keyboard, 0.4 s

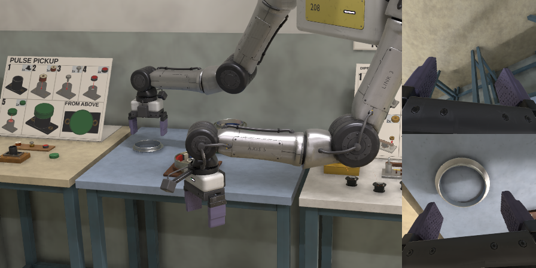R -194 644 2106, 1 100 0, 96 -1 -29, 94. L -13 629 1400, 0 100 0, -49 0 87, 94. Camera 710, -1 30 95, 100 3 0

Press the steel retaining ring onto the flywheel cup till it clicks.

R> a4 f10 w12
